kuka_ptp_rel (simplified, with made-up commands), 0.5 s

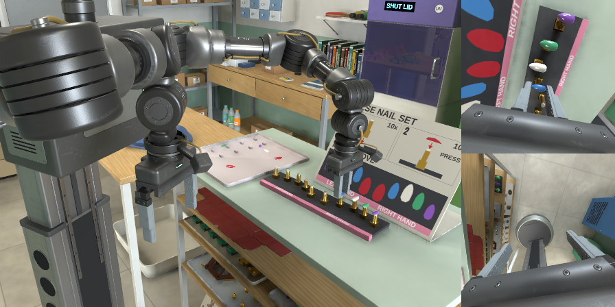R joints 103 20 -90 138 -84 12 -152, 361 -136 1098, 0 0 -100, 0 -100 0, 110. L joints 85 50 -107 85 -69 -1 -76, 528 431 918, 1 0 -100, -35 -94 -1, 28. Torso joints 830. Base. Camera 754 -617 1489, -45 80 -40, 87 49 -1

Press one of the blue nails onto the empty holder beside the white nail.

R: PTP_REL {A1 0.08, A2 0.16, A3 0.10, A4 0.52, A5 0.07, A6 0.01, A7 0.39}
L: PTP_REL {A1 1.02, A2 0.47, A3 0.38, A4 1.27, A5 -1.19, A6 0.04, A7 0.72}
L: GRIP(22.3)
